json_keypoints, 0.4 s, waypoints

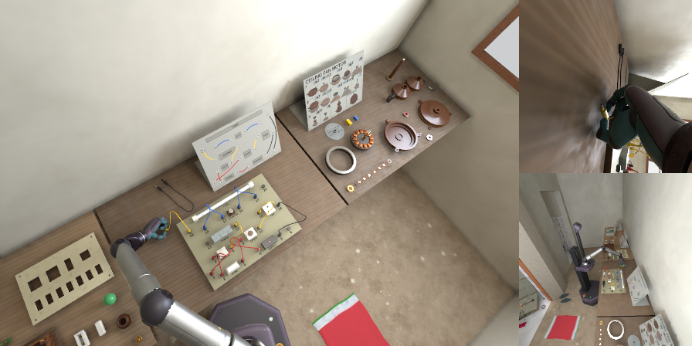R 633 202 2, -22 -63 -74, 94 -33 0, 5, tips 18 32 106, 18 60 108, 6 44 74, -10 40 66, -21 39 60. Base. Camera 276 1 1323, 35 -21 -91, -31 -95 9
{"arm": {"points": [659.6, 278.0, 91.0, 621.5, 206.1, 1.9, 644.9, 198.0, 1.9], "thumb": [17.6, 32.2, 106.5], "index": [18.5, 60.3, 108.0], "middle": [6.1, 43.6, 73.9], "ring": [-10.0, 39.8, 66.0], "little": [-21.3, 39.3, 59.7]}, "base": [0.0, 0.0, 0.000]}

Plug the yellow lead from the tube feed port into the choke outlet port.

{"arm": {"points": [659.1, 277.8, 89.3, 620.2, 206.1, 0.4, 644.6, 197.7, 0.3], "thumb": [17.6, 28.2, 106.5], "index": [18.8, 52.8, 107.9], "middle": [6.6, 43.9, 74.0], "ring": [-10.0, 39.7, 65.3], "little": [-20.7, 39.2, 58.7]}, "base": [-0.2, 0.3, 0.000]}
